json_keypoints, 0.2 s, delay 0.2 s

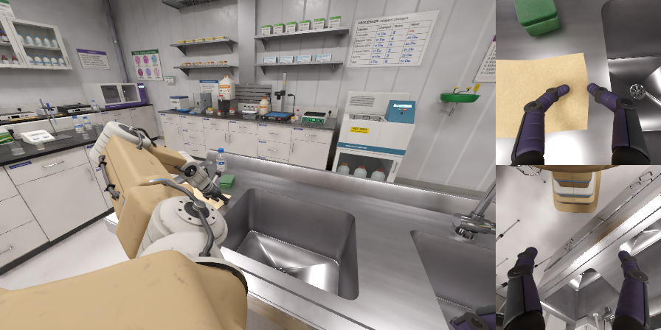R 281 39 305, 0 0 -100, 0 100 0, 126, tips 0 -74 146, 0 74 147. L 158 782 16, 41 39 -82, 68 -73 0, 27, tips 0 22 146, 0 -22 147. Camera 51 91 517, 29 86 -42, 95 -32 0
{"right": {"points": [280.9, 39.6, 425.0, 280.7, -33.7, 305.2, 280.6, 112.4, 304.9], "thumb": [0.0, -74.4, 146.1], "index": [0.0, 73.6, 146.7]}, "left": {"points": [108.6, 735.1, 114.9, 174.2, 764.9, 16.1, 141.8, 799.4, 16.3], "thumb": [0.0, 22.2, 146.2], "index": [0.0, -21.7, 146.7]}}

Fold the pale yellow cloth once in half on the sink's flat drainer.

{"right": {"points": [280.8, 40.0, 425.0, 280.8, -33.2, 305.1, 280.7, 112.9, 304.9]}, "left": {"points": [108.1, 734.9, 112.6, 164.3, 774.1, 13.5, 150.6, 788.7, 13.6], "thumb": [0.0, 9.5, 141.8], "index": [0.0, -3.1, 140.3]}}
